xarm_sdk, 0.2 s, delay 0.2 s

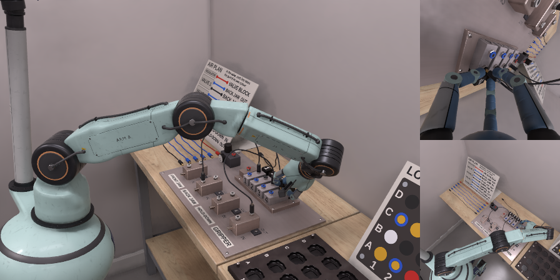R 529 -272 77, 15 69 -71, 21 68 71, 15, tips 0 -19 147, 12 7 150, -12 9 150. Camera -279 -1015 755, 53 73 -44, 81 -59 -2
arm.set_servo_cartesian([529.0, -272.5, 76.6, 135.1, -2.9, 165.3])
arm.set_gripper_position(92)
arm.move_thumb(0.0, -18.6, 146.7)
arm.move_index(12.0, 7.0, 150.2)
arm.move_middle(-11.7, 8.6, 149.5)

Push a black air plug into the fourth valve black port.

arm.set_servo_cartesian([530.8, -272.8, 74.1, 135.2, -2.9, 165.2])
arm.set_gripper_position(3)
arm.move_index(8.0, 6.4, 148.6)
arm.move_middle(-7.9, 6.3, 147.9)
